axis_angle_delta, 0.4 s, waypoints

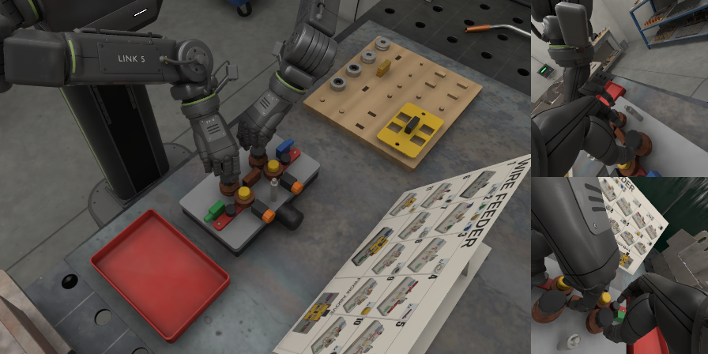R 514 -53 128, 0 0 -100, 96 -28 0, 24, tips 12 14 104, 12 65 105, 5 37 63, -9 34 55, -18 33 50. L 507 32 128, 0 0 -100, 20 98 0, 23, tips 12 -14 105, 12 -64 105, 6 -37 62, -9 -34 56, -18 -33 50. Base. Camera 905 -339 778, -41 40 -82, 70 71 0

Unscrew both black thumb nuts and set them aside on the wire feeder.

right position: 0.0 0.0 -2.0; rotation: -0.02 -0.01 -1.00 6.0; gripper: 2.2; thumb: 0.0 0.3 0.0; index: 0.0 -0.2 0.0; middle: 0.1 0.0 0.0; ring: 0.0 0.0 0.0; little: 0.0 0.0 0.0
left position: 0.0 0.0 -2.0; rotation: 0.00 0.02 -1.00 6.0; gripper: 2.0; thumb: 0.0 -0.4 0.0; index: 0.0 0.4 0.0; middle: 0.0 0.1 -0.1; little: 0.0 0.0 0.0
base: 0.0 0.0 0.0
